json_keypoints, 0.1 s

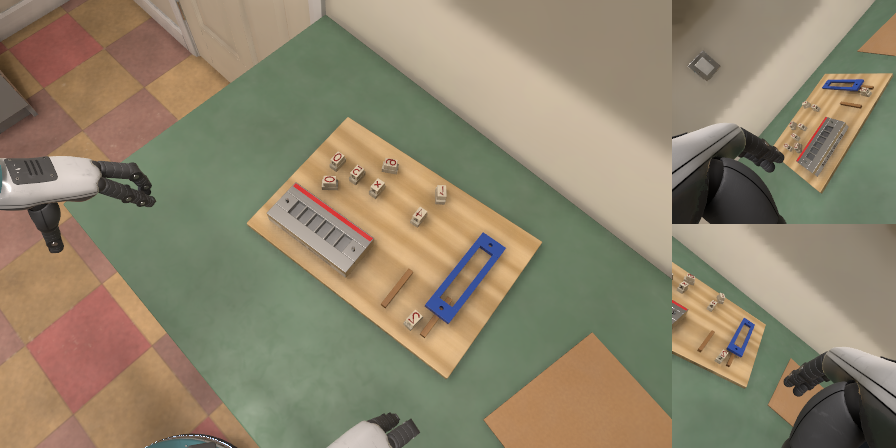R 465 -81 1053, 0 0 -100, 100 0 0, 96, tips 15 -12 123, 21 106 124, 4 106 125. L 355 300 1106, 0 0 -100, -100 0 0, 96, tips 15 12 123, 21 -106 124, 4 -106 125. Base. Camera 467 -81 1655, 20 36 -91, 84 -54 -3
{"right": {"points": [464.6, -81.6, 1172.9, 406.7, -81.5, 1052.8, 522.7, -81.4, 1052.9], "thumb": [15.0, -11.9, 123.1], "index": [21.2, 105.6, 124.3], "middle": [4.0, 106.1, 125.3]}, "left": {"points": [354.6, 299.6, 1226.0, 296.7, 299.7, 1106.0, 412.7, 299.7, 1106.0], "thumb": [15.1, 12.0, 123.1], "index": [21.2, -105.7, 124.2], "middle": [4.1, -106.2, 125.3]}, "base": [0.0, 0.0, 0.000]}

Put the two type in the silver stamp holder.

{"right": {"points": [465.4, -81.4, 1172.5, 407.3, -81.5, 1052.5, 523.3, -81.4, 1052.4]}, "left": {"points": [355.4, 299.8, 1225.8, 297.4, 299.7, 1105.8, 413.4, 299.8, 1105.8]}, "base": [14.3, 23.9, -0.108]}
